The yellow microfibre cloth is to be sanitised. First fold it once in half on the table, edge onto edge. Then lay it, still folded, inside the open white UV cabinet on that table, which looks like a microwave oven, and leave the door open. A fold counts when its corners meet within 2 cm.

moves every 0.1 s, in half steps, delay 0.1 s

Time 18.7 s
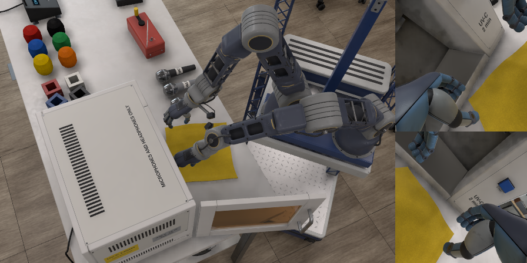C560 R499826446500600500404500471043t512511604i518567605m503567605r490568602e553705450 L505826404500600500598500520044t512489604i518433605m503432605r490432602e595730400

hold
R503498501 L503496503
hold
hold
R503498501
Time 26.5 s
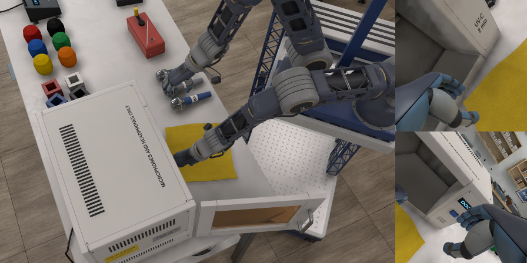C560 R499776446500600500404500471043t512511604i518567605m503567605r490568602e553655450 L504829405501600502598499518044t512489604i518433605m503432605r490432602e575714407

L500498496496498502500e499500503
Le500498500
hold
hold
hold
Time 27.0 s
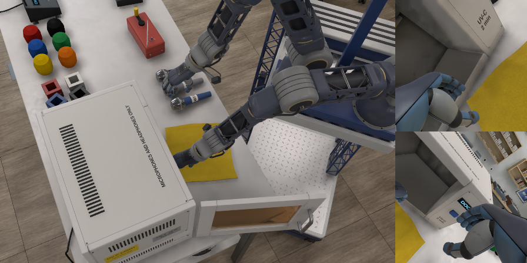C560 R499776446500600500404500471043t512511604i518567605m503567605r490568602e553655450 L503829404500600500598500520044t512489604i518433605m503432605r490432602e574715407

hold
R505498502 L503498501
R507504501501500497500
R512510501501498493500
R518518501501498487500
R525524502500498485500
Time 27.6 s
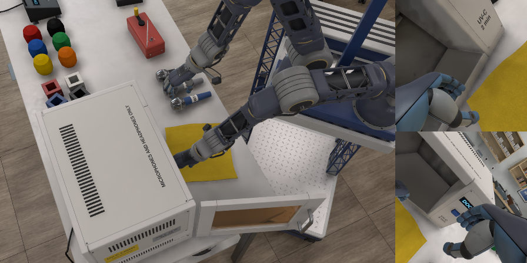C560 R500778446504600501404504471043t512511604i518567605m503567605r490568602e551655450 L503829404500600500598500520044t512489604i518433605m503432605r490432602e575714407

R530530504502498479500
R536536506502496475500e477516504
R539540509506496473500
R546544515507498471500
R548544520508498470500e464522512
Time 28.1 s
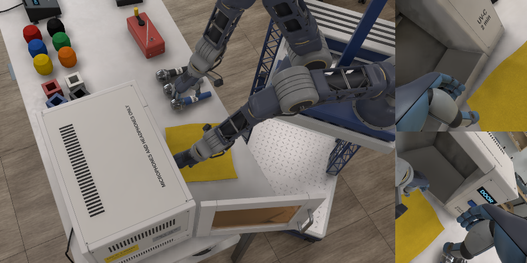C560 R510788447525597504408525469043t512511604i518567605m503567605r490568602e545660452 L503829404500600500598500520044t512489604i518433605m503432605r490432602e575714407

R548544524513496470500e463526510
R545544528516496471500e462530513
R542544536518496472500e460532518
R539544539520496476500e459536521
R531542541520496482500e459538525
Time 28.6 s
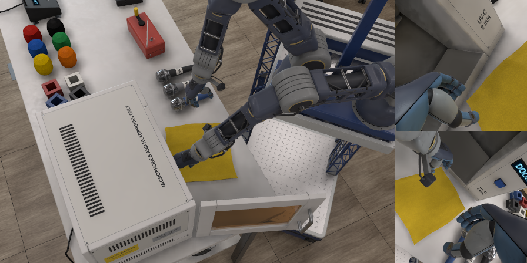C560 R522800455549585517420552471043t512511604i518567605m503567605r490568602e534668456 L503829404500600500598500520044t512489604i518433605m503432605r490432602e575714407

R522542540520496487500e459540527
R513542540521494493500e460544529
R506544537519494498500e463546530
R492544530516494506500e466546531
R482544523512494512500e469546534
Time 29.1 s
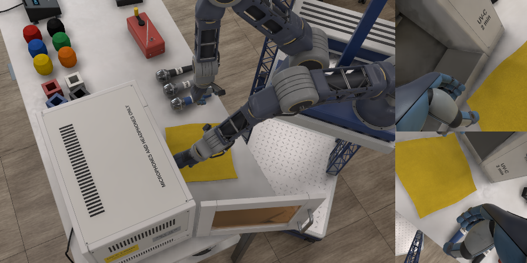C560 R526812466554576534425563479043t512511604i518567605m503567605r490568602e524680463 L503829404500600500598500520044t512489604i518433605m503432605r490432602e575715407

R475542513507494516500e471546537
R469542503501496522500e473548538
R462540493496498526500e477546537
R460536483491498528500e481546537
R458530475486498528500e484544538
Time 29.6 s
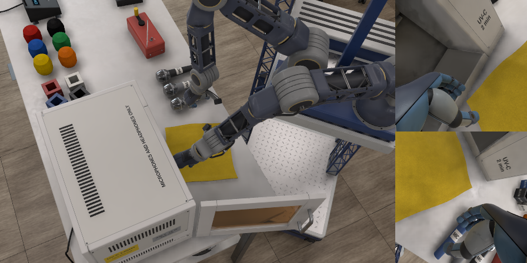C560 R516823467539584538416549478043t512511604i518567605m503567605r490568602e517692473 L503829404500600500598500520044t512489604i518433605m503432605r490432602e575715407

R459526468482500528500e486544537
R461522461478502529500e489542534
R464516459477504528500e492540532
R467508460476504524500e496536530
R472504462477502521500e496530526
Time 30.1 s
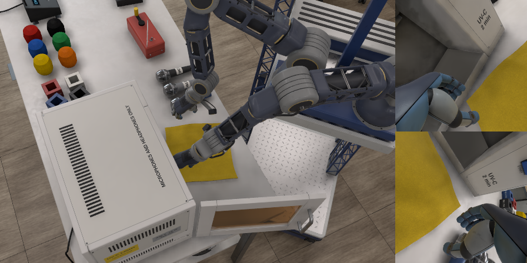C560 R505830456517596522406522473043t512511604i518567605m503567605r490568602e515703481 L503829404500600500598500520044t512489604i518433605m503432605r490432602e575715407

R476500465478502519500e497528523
R480498470479504516500e498524521
R485496476482504514500e498520516
R491496480487502510500e499516512
R494496487492500506500e500510509
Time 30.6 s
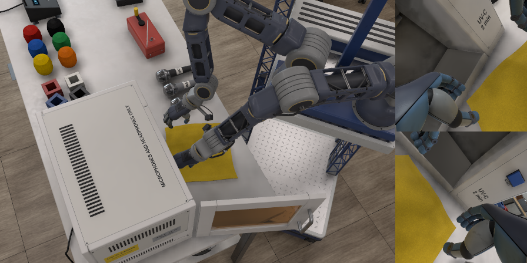C560 R498830447502600503404503473043t512511604i518567605m503567605r490568602e514708485 L503829404500600500598500520044t512489604i518433605m503432605r490432602e575715407

R498498496495500502500e501506506
hold
hold
R503496501
hold
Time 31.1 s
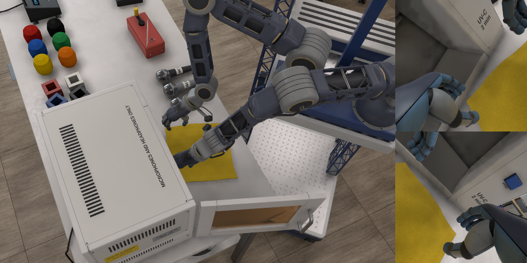C560 R497830446500600500404500473043t512511604i518567605m503567605r490568602e514709486 L503829404500600500598500520044t512489604i518433605m503432605r490432602e575715407

R503500501 L503500501
R501508502 L500508500
R500518500 L498518501
R499528503501498502500 L496528502500498500500
R499534503 L495534502
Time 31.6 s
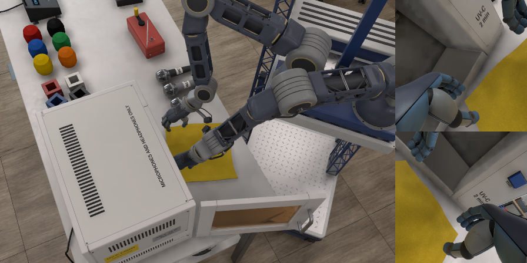C560 R497834446500600500404500473043t512511604i518567605m503567605r490568602e513713486 L503833404500600500598500520044t512489604i518433605m503432605r490432602e574718407

R499534503500498500500 L496540502
R500530500 L498538501498498501500
R500522500 L498526501
R501512502 L501514502
R501504502
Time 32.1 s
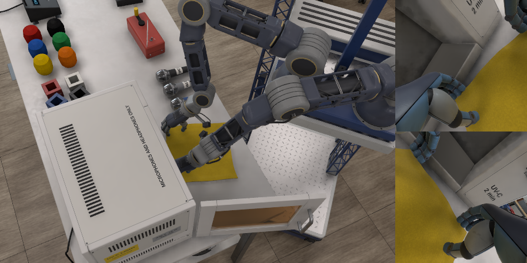C560 R496841446500600500404500472043t512511604i518567605m503567605r490568602e511720486 L502841404500600500598500521044t512489604i518433605m503432605r490432602e572727408

hold
L501496502
hold
R503500501 L503500501
R503504501 L503504501
R503504503e501510508 L503506501
L503502503
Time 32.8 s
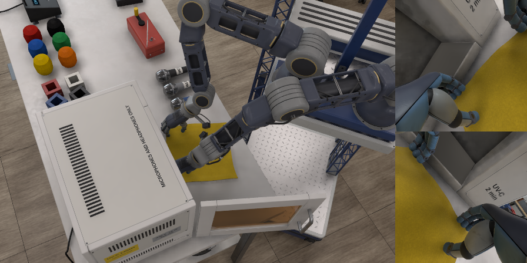C560 R496842445500600500404500472043t512511604i518567605m503567605r490568602e511721486 L502842403500600500598500521044t512489604i518433605m503432605r490432602e572728408

hold
hold
hold
R503502501 L503500501
R503506501 L503504503
hold
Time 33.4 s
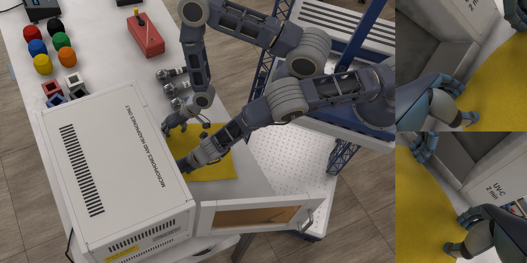C560 R496843446500600500404500472043t512511604i518567605m503567605r490568602e511722486 L502843404500600500598500521044t512489604i518432605m503432605r490432602e572728408

hold
R503502501t501505501i500496501m500496501r500495500 Lt501495500i500505500m500505500r500505500
L503502503
Ri500495500m500495500r500495500 Lt500495500r500505500
Rt500505500i500494500m500495500r500495500 Lt500496500i500504500m500504500r500505500
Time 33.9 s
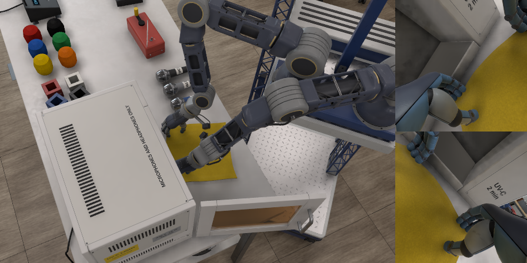C560 R496843446500600500404500472036t513515605i517564606m503564605r490563602e511722486 L502843404500600499598500521037t512486604i518436605m503436605r490437602e572729408

R503504503t500506500i500494500m500495500r500494500 Lt500496500i500504500m500504500r500505500
Ri500495500m500495500r500494500 Lt500496500i500504500m500504500r500505500
Rt500506500i500494500m500495500r500494500 Lt500496500i500504500m500504500r500506500
Rt500507499i500494500m500495500r500494500 Lt500496500i500504500m500504500r500505500
Rt500507499i500494500m500495500r500494500 Lt500496500i500504500m500504500r500506500
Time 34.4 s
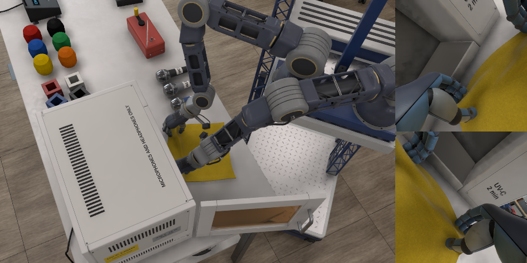C560 R496843446500600500404500472023t512521605i517557606m503556605r490555602e511722487 L502843404500600499598500521027t512481604i518442605m503442605r490445602e572729408

Rt500506499i500494499m500495500r500494500 Lt500501500i500504500m500504500r500506500
Rt500504500i500493500m500495500r500494500 L504502500i500504500m500504500r500506500
Rt500504500m500495500r500494500 Li500504500m500504500r500506500
Rt500504500i500495500m500495500r500494500 Li500504500m500504500r500506500
Rt500505500i500493500m500495500r500494499 Li500504500m500504500r500506500
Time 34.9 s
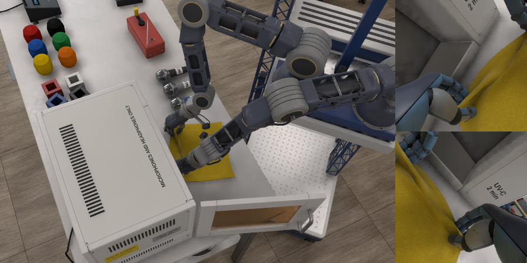C560 R496843446500600500404500472008t513528605i517549606m503548605r489545603e511722487 L502843404500600499598500521020t512481604i518448605m504448605r489453603e572729408

Rt500505500i500494500m500495500r500494499 Li500504500r500506499
Rt500505500i500493499m500495500r500495500 Li500504500m500504500r500506499
Rt500507500i500492498m500495500 Li500504500m500503501r500505500
Rt500503499i500496499m500494499r500498500 Li500504500m500504501r500503500
Rt500506498i500495498m500498499 Li500504500m500504500
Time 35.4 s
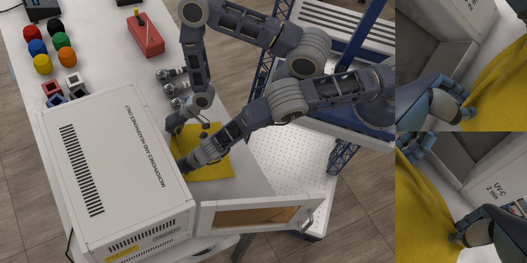C560 R496843446500600500404500472002t513529606i518544606m503544606r489539603e511722486 L502843404500600500598500521015t512481604i518454605m504454605r489461602e572729408

Rt501512496i499492497m500496498 Li500504500m500505500
Rt501516495i499490496m500495497 Li500505500m500505500
Rt501517495 Li500504499m500504500
Li500504499m500504500
Lt501493500i500501500m500500499
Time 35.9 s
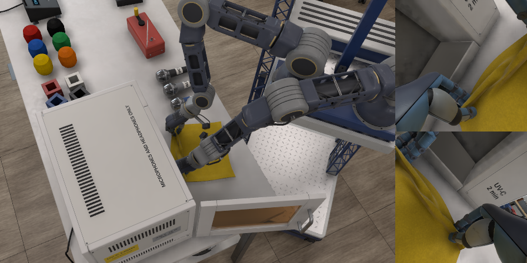C560 R496843446500600500404500472001t513530605i518543606m503544606r489539602e511722486 L502843404500600499598500521008t512482604i518460605m504461605r489462602e572729408

Lt501488498i500502499m500500499
Lt501484497i499504498m500502499
Li499505498
hold
L503502501
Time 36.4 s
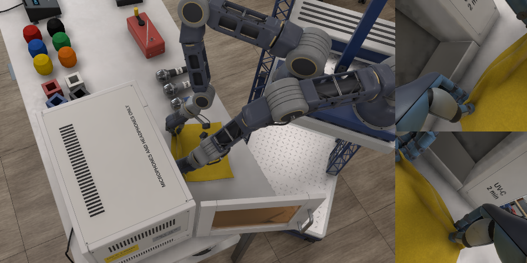C560 R496843446500600500404500472001t513530605i518544606m503544606r489539602e511722486 L502843404500600500598500521002t513475604i517460605m503461605r489462602e572729408

Lt501489498i500506498m500503499
hold
Lt501488497i500506497m501504499
Rt502522491i498486494m501494497 Lt502481494i499510496m501506498
R503502501t503529487i497482492m501491496 L504500500t503474490i498514493m501508496
R503500501 Lt503473489i498515492
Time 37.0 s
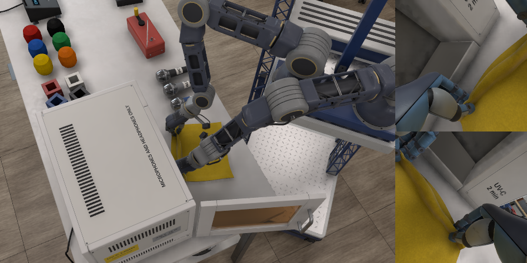C560 R496843446500600500404500472000t513531605i518543606m503543605r489539602e511722486 L502843404500600499598500521001t513474604i517460605m503462605r489462602e572728408

hold
Rt503530486i497483492
Rm502492496
hold
Ri497482491
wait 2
R506498504 L505496502
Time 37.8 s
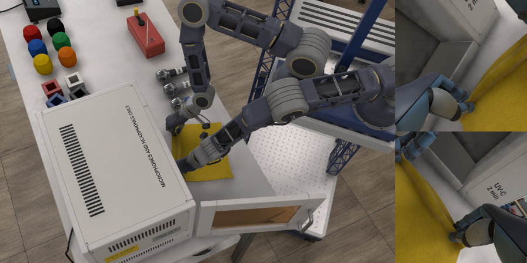C560 R496843446500600500404500472000t513531605i519543606m502542605r489539602e511722486 L502843404500600499598500521000t513474604i518460605m505461606r489462602e572728408

R508494503 L508494503
R509490505 L508492503
R509488505499500503500 L507488501
R508486503 L510486502499500503500
R510486502499500503500 L512484503500500504500
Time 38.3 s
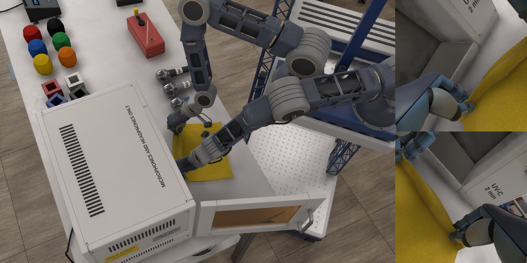C560 R498841446499600500404499472000t513531605i519543606m502542606r489539602e512721487 L503841404499600499598501521000t513474604i518460605m505461606r489462602e573726407

R512482501498500505500 L515484504500500504500
R512480503499502507500 L515482504498502505500
R515480504497502508500 L517480503499502507500
R518478505498502510500 L521478502498502510500
R522476505497502512500 L523476503497502512500
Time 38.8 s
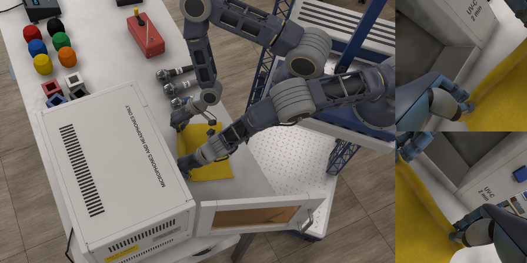C560 R501836447493600498404493473000t513531605i519543606m502542606r489539602e513719490 L507837405494600498598507520000t513474604i518460605m505461606r489462602e575721402

R522476505496502515500 L525474506498502516500e518486461
R527476506495504518500e512520532 L527474507497502519500e519490459
R529474507496504520500 L529476507496504520500
R532476508494504520500 L530478508496504521500
R532480508495504522500 L532480508496504521500
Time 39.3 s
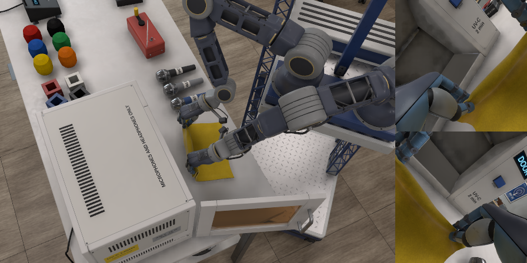C560 R507830448477597495406476477000t513532605i519543606m502542606r489539602e515724497 L513830406477597495596524517000t513473604i518460605m505461606r489462602e580718393

R534484507495504522500 L536482508496504521500
R537488505495504522500 L538486507496504521500
R538494507496504520500 L538492507496504521500
R538498507495504518500 L537500510497504519500
R535504509497504517500 L535506509498502516500
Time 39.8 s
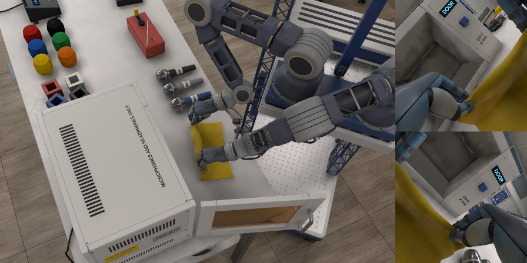C560 R515827449459591492411458482000t513532605i519543606m502542606r489539602e517739502 L522828408459591494590542513000t514473604i518460605m505461606r489462602e582721387

R533510509498502514500 L532508508499502513500
R527514507498502510500 L529510507498502510500
R525516506499502507500 L527512507499500507500
R522514505e511536506 L524512509500500504500
R520510504499500503500 L520512506
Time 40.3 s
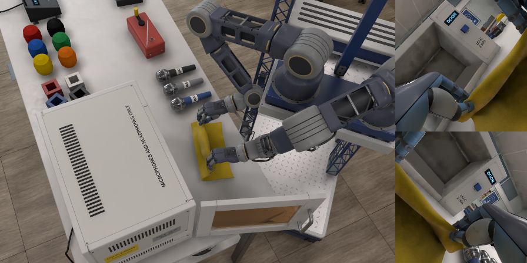C560 R522831451452587491414451484000t513532605i519543606m502542606r489539602e520752503 L529831409451587493586549512000t514473604i518460605m505461606r489462602e583728385

R517508503 L517510503499500503500
R514510502 L514510502
R512510503 L512510501
R511508504 L512508501
R510506502 L510508502
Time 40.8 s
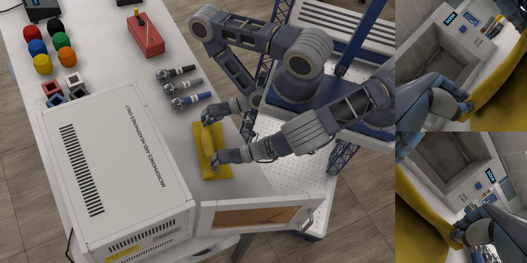C560 R525833451451587491415450484000t513532605i519543606m502542606r489539602e521756503 L532834410450587493586550511000t514473604i518460605m505461606r489462602e583731384

R508506503 L508508503
L505504502
hold
hold
R505504502 L505502502
R510508502 L507508501
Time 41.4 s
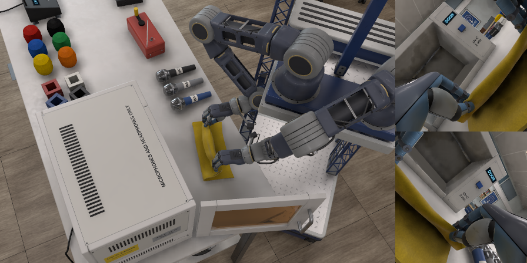C560 R526835451451587491415450484000t513532605i519543606m502542606r489539602e522758503 L533835410451587493586550511000t514473604i518460605m505461606r489462602e583733384

R513514501 L510514502
R515518500 L512518501
R514516502 L512516501
R511510504 L511510500
R505506502 L507504501
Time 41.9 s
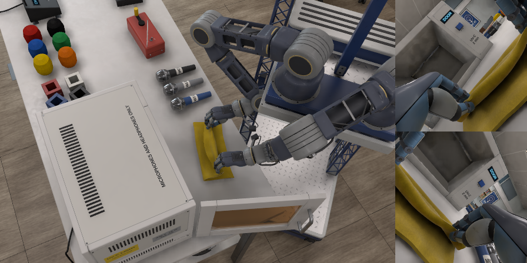C560 R529839452451587491415450484000t513532605i519543606m502542606r489539602e523763503 L535839410450587493586550511000t514473604i518460605m505461606r489462602e583737384

hold
R501498502
hold
hold
hold
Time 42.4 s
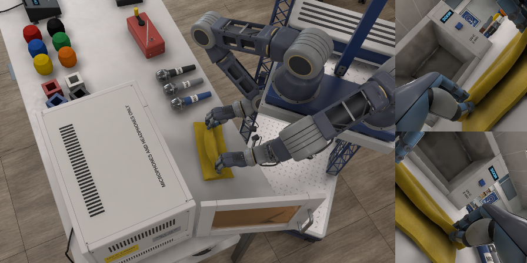C560 R529839452451587491415450484000t513532605i519543606m502542606r489539602e523763503 L536840410451587493586550511000t514473604i518460605m505461606r489462602e583737384

Rt503525489i497484493m502494496r500502500 Lt502478492i498513494m499507496r500498500
Rt501511495i499499499m501503498r499510501 Lt500490497i499500499m499495499r500493500
Rt500493499i499511500m501513500r500517501 Lt499504500i500486501m499482501r499483502
Rt500487499i500516500m500517500r500516500 Lt499509501i500483501m501483500r500484500
Rt500485500i499517499m500514500r501510499 Lt499512501i500483500m501488499
Rt500490500i499511499r501508499 Lt500508500i500490499m501492499r501493499
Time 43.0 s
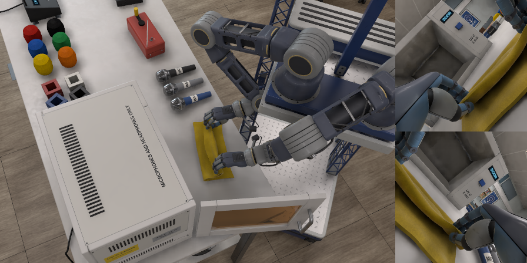C560 R529839452451587491415450484018t513524604i518554606m503556606r489555603e523763503 L536840410451587493586550511019t513477604i518446606m503446606r489446603e583737384

Rt500497500i499504499m500502500 Lt500503500i500496499r500494500
Ri500499500r500503500 Lm500497500r500496500
Ri500499500 Li500501500
Lt500499500
hold
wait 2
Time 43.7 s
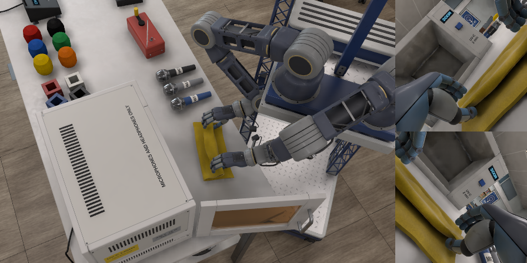C560 R529839452451587491415450484029t513518604i517560605m503561606r490561602e523763503 L536840410451587493586550511029t512482604i518440605m503440605r489440602e583737384

hold
R503498501502498495500t500496500i500504500m500504500r500504500 L503498503501500493500t500504500i500495500m500495500r500495500
R502496499504494489500 L503498503501500488500
R502496499504490485500 L504496505502500484500t500504500
R502500499507488482500t500498500 L504498505503500481500m500499500r500499500
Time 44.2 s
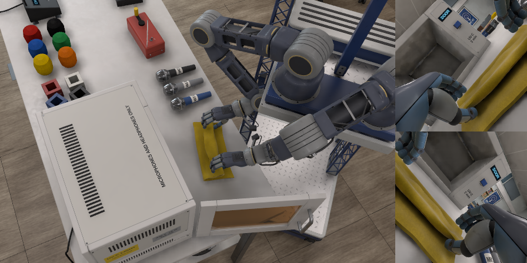C560 R529839451456589491413455481036t513515604i517564605m503564606r490564602e521759502 L536840410456589494589545512036t512484604i518436605m503436605r489435602e583734385

R503500497507486477500r500501500 L504498505503500477500
R502500495508486474500 L502500504503500472500
R501500497507486473500 L502500505503500472500
R499502498507486473500 L504502505503500472500
R498502496509486476500e482440475 L504502505504500474500
